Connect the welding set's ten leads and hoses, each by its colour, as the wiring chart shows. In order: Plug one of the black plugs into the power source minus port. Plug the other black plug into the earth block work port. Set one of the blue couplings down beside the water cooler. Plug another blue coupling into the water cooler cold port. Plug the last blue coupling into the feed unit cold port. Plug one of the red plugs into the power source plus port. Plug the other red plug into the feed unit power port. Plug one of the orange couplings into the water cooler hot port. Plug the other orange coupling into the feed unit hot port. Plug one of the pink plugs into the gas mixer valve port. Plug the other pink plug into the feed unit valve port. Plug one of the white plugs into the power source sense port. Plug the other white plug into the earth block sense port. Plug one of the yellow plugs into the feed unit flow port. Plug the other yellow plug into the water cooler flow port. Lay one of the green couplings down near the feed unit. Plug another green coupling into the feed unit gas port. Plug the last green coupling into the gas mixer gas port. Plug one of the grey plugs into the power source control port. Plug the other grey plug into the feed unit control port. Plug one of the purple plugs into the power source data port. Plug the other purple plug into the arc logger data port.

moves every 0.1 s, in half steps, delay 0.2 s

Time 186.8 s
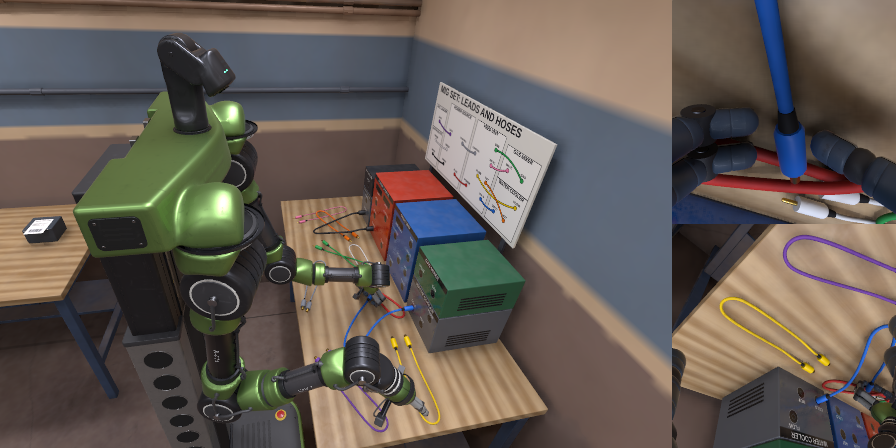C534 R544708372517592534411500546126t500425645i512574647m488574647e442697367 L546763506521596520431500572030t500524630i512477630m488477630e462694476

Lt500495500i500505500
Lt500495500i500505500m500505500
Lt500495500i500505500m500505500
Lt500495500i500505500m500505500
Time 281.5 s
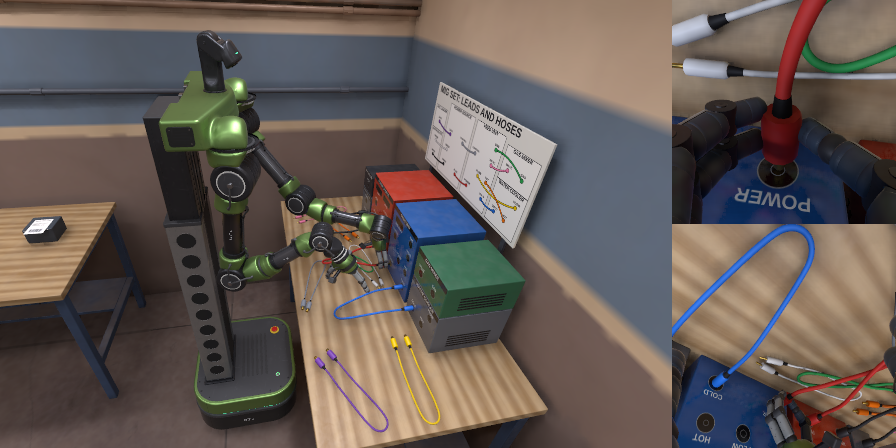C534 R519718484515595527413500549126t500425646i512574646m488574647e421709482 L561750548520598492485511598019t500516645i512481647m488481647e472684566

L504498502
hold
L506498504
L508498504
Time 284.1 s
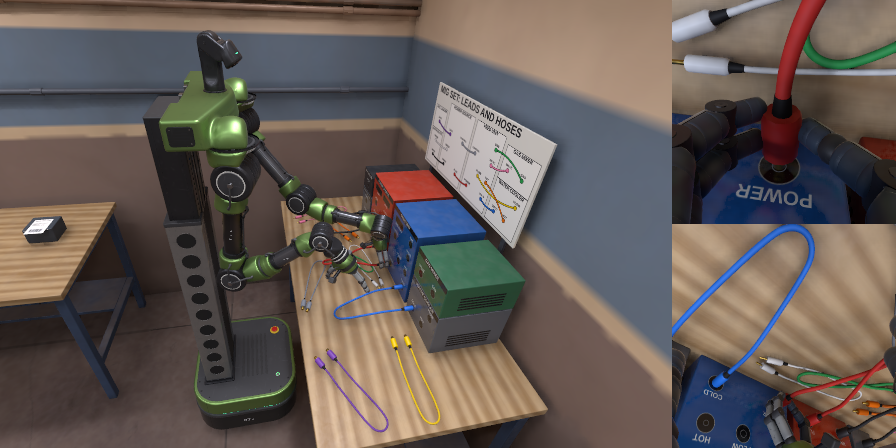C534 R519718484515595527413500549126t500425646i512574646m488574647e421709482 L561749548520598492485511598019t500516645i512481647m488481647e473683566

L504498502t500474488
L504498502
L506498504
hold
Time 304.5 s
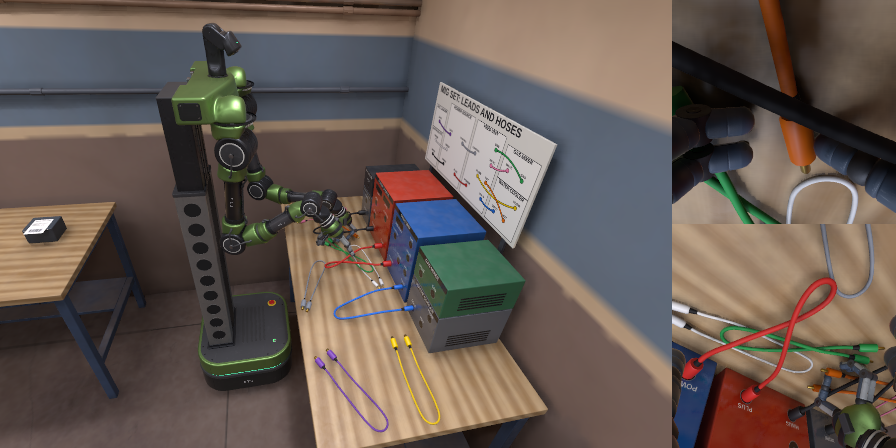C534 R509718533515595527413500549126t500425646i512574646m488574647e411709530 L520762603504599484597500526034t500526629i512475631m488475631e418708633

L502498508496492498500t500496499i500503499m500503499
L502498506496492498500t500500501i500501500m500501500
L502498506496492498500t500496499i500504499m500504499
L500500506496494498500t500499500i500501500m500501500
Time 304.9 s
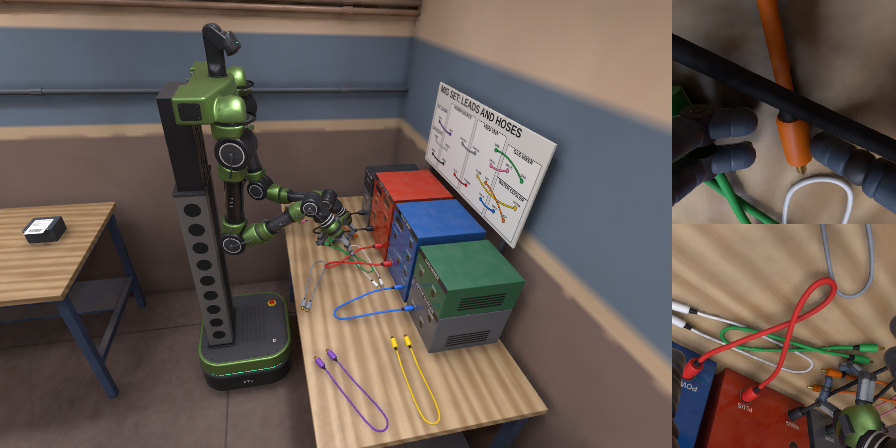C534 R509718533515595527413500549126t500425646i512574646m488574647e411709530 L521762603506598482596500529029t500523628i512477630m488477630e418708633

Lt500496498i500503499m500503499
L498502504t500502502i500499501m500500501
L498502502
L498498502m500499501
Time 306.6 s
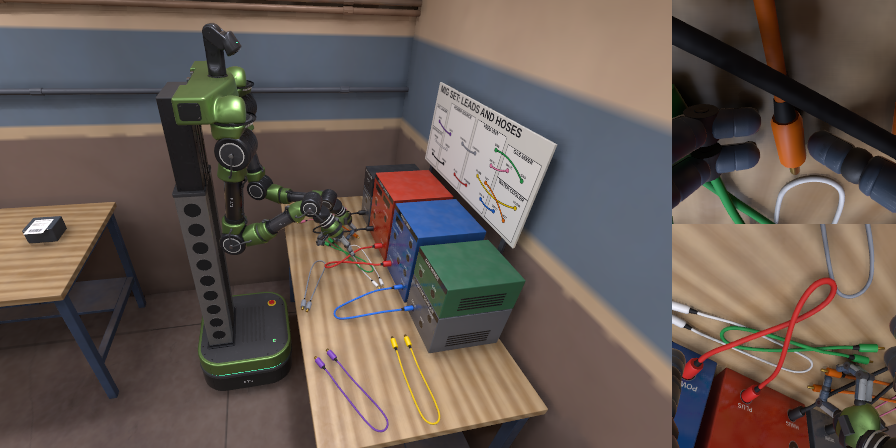C534 R509718533515595527413500549126t500425646i512574646m488574647e411709530 L521762603507598481595499531027t500523629i512478631m488479631e418708633

hold
L498504502
L498504502
L498506502
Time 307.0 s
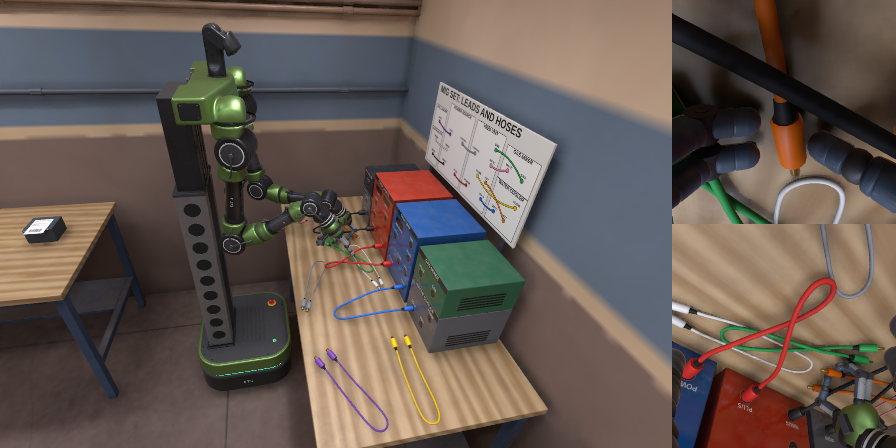C534 R509718533515595527413500549126t500425646i512574646m488574647e411709530 L522763603508598481595499532027t500523629i512479630m488479631e418708633

L498498500500500500500
Lt500500501
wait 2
L498500502
hold
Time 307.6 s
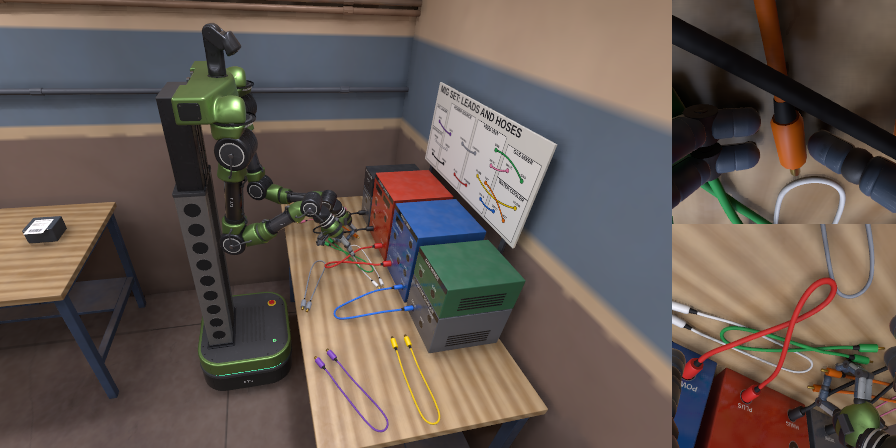C534 R509718533515595527413500549126t500425646i512574646m488574647e411709530 L522763603508598481595498532027t500523630i512478631m488479631e418708633

L498500502498500502500t500495500i500504500m500504500
Lt500494499i500505500m500505500
Li500505500m500505500
Lt500494500i500505500m500505500
Lt500495500i500505500m500505500
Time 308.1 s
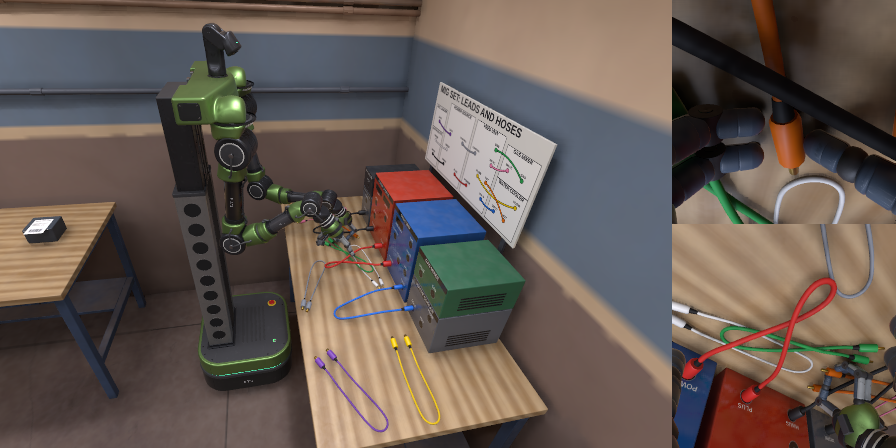C534 R509718533515595527413500549126t500425646i512574646m488574647e411709530 L522763603507598481595499531020t500519630i512482631m488483631e418708633

Lt500500499i500500499m500505500
Lt500501499i500499499m500505500
Lm500505500
Lt500499500i500501500m500500499
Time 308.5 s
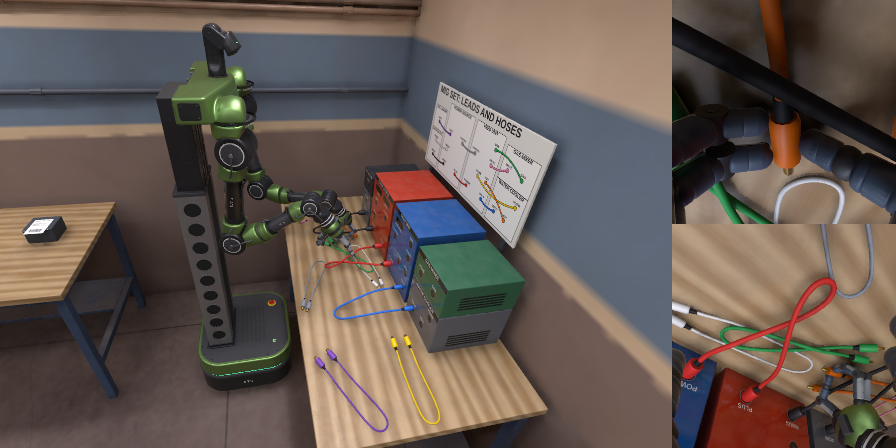C534 R509718533515595527413500549126t500425646i512574646m488574647e411709530 L521763603507598481595499531016t500518630i512483631m488488631e418708633

Lt500495498i500504499m500502498
Lt500491496i500507498m500504497
Lt500489493i500508496m500507496
Lt500490494
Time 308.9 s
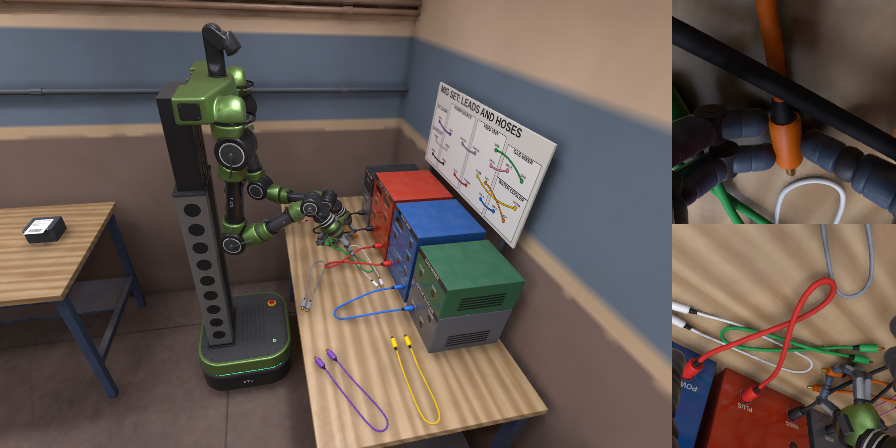C534 R509718533515595527413500549126t500425646i512574646m488574647e411709530 L522763603507598481595499531014t500517629i512484630m488489630e418708633

Li500507497
hold
hold
L498500496500504500500
L497500490500510500500
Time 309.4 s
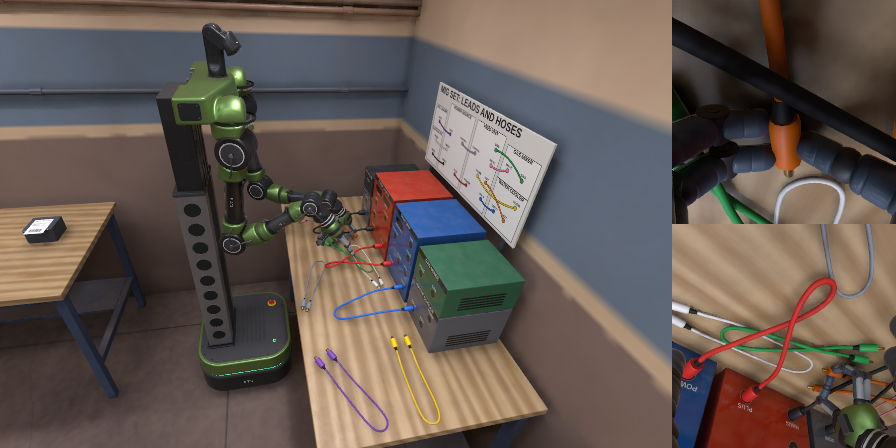C534 R509718533515595527413500549126t500425646i512574646m488574647e411709530 L522763603507598481595499531012t500516628i512484630m488489630e418708633

L497500486498516500500
L497498486498518500500
L499498490t500495497i500505498m500503498
Lt500501500i500499500m500496500
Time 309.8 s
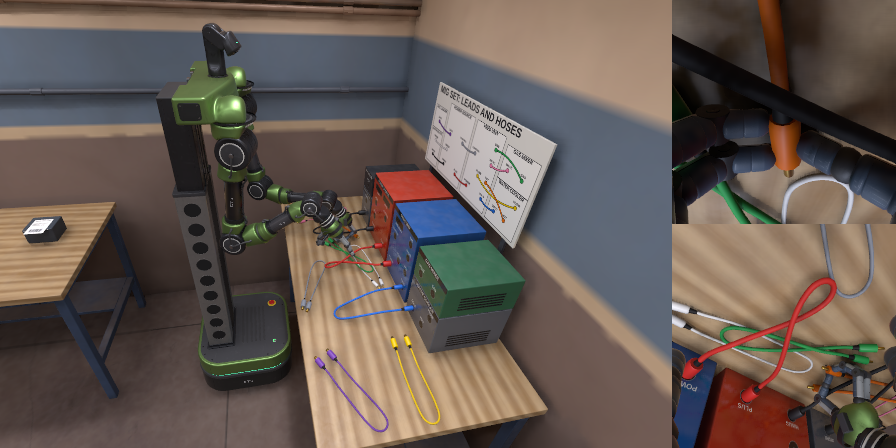C534 R509718533515595527413500549126t500425646i512574646m488574647e411709530 L521763602506598480597499525012t500515628i512484630m488489630e418708633

Lt500505501i500496500m500491500
Lt500506502i500495501m500491501
Lt500506502i500496500
Lt500503501i500498500
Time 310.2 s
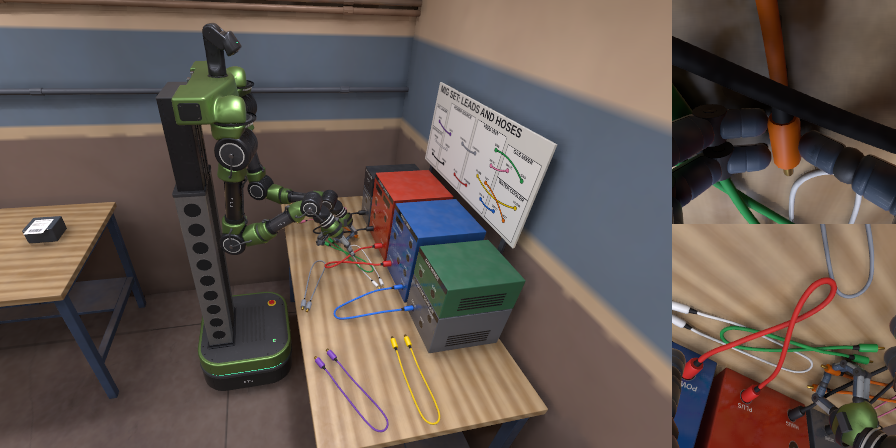C534 R509718533515595527413500549126t500425646i512574646m488574647e411709530 L521763601505598480598500522021t500519629i512481631m488482630e419708633

Lt500501500m500499500
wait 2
L498498502500492500500
L498498504500484500500
L498500506500476500500
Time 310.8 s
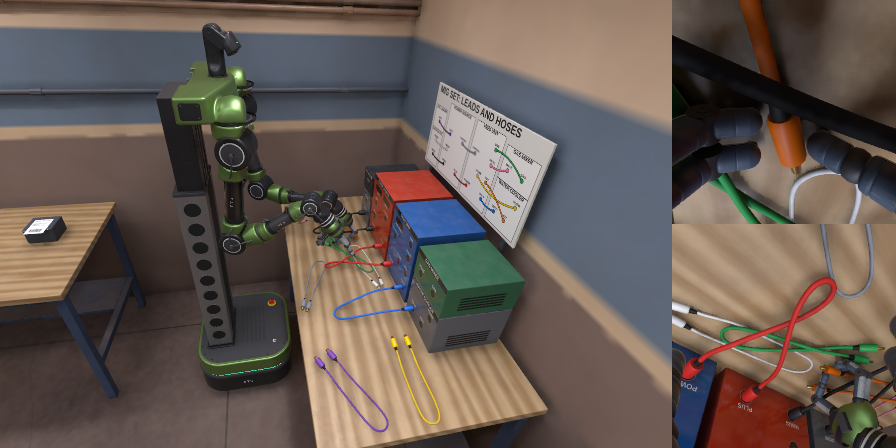C534 R509718533515595527413500549126t500425646i512574646m488574647e411709530 L522763601505598480597500523026t500522630i512479631m488479631e419708633

L498500508500474500500
L498500506500480500500
hold
Lt500499500
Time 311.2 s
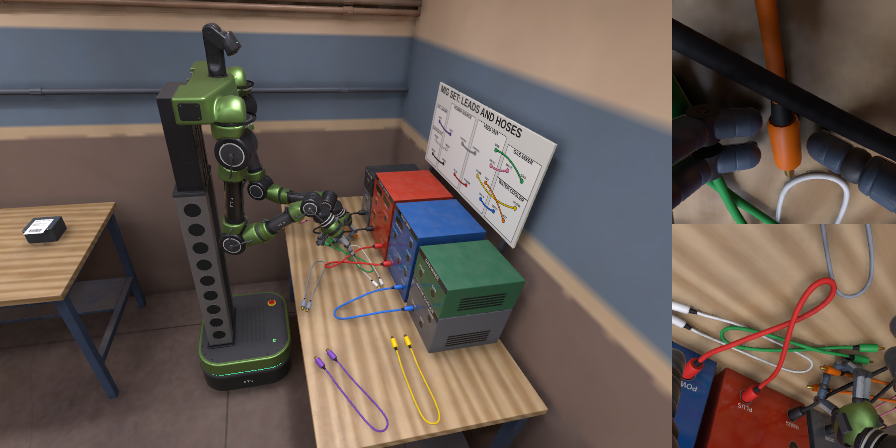C534 R509718533515595527413500549126t500425646i512574646m488574647e411709530 L522763602508598480594500535026t500522630i512479630m488479631e418708633

Lt500496500i500504500m500504500
Lt500495500i500505500m500505500
Lt500495500m500505500
Lt500495500i500505500m500505500
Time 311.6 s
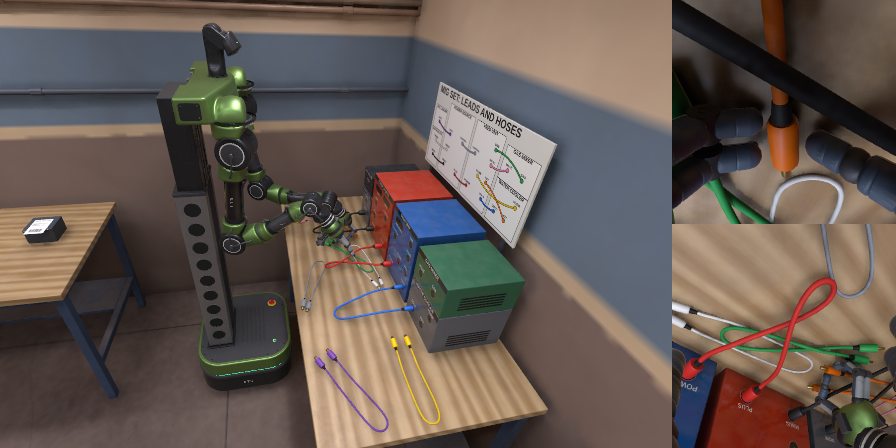C534 R509718533515595527413500549126t500425646i512574646m488574647e411709530 L522763602508598481593500536021t500520630i512482631m488482631e419708633

Lt500495500i500502500m500505500
Lt500500499i500499500m500505500
Li500499500m500505500
Lt500497498i500503499m500501499
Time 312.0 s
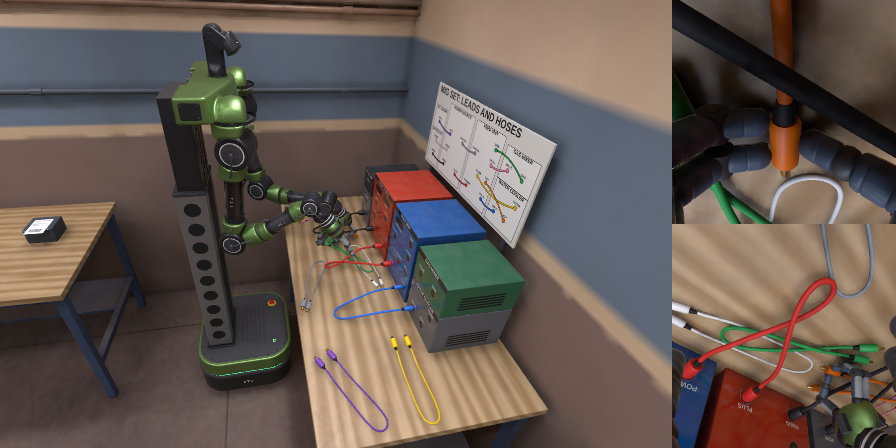C534 R509718533515595527413500549126t500425646i512574646m488574647e411709530 L522763602508598481593500536015t500517630i512484631m488487631e419708633

Lt500492496i500506497m500503497
Lt500488494i500509496m500506496
Lt500488494m500507496
hold
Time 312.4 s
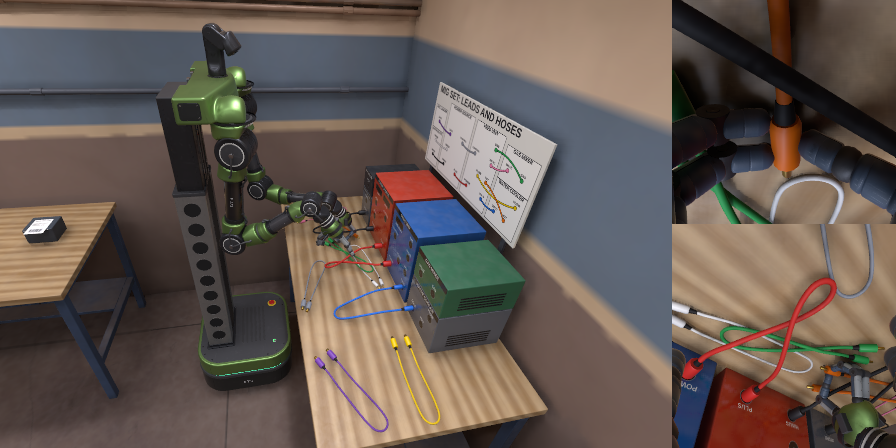C534 R509718533515595527413500549126t500425646i512574646m488574647e411709530 L522763602508598481593500536013t500516629i512484630m488488630e418708633

hold
L498494494t500490495
L501486484496498500500
L508472468492498498500
L513458451488498495500
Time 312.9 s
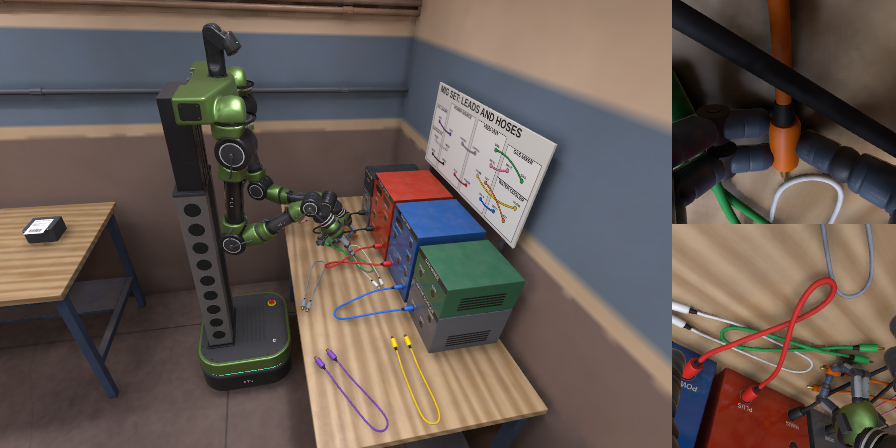C534 R509718533515595527413500549126t500425646i512574646m488574647e411709530 L522763601508598481593500536012t500515628i512484630m488488630e419708633

L517442439484498493500
L516428431479498491500
L514418427475498491500
L512412427473498489500
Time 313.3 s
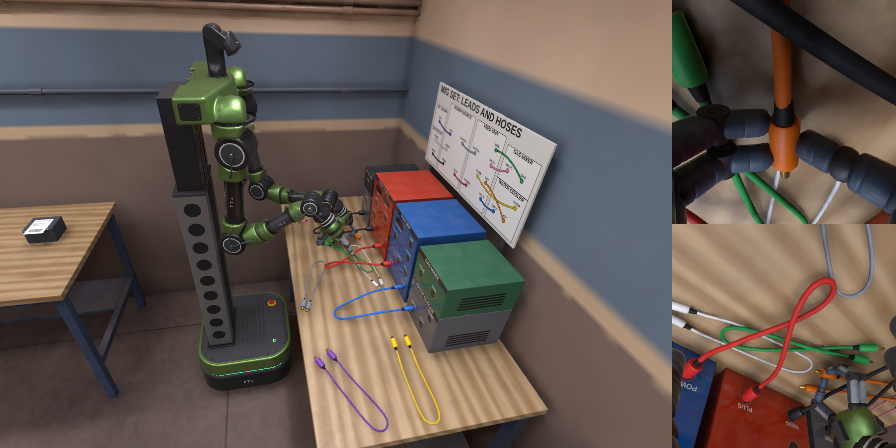C534 R509718533515595527413500549126t500425646i512574646m488574647e411709531 L524756594511596474593500538012t500515629i512484630m488488630e421707631

L512408431471498490500
L511404437471496490500
L509400443473496489500
L507396448473498487500
